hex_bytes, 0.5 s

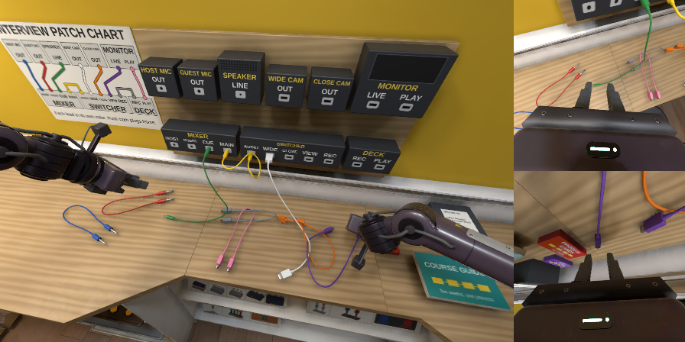R 330 598 369, 30 77 56, -88 0 47, 28. L -313 429 400, 30 82 48, 85 0 -53, 28. Base. Head -2 44. Camera 656, 0 70 72, 100 0 0

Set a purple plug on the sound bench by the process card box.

8477FE872826801828BF8800800800800800800BE7800800800800800
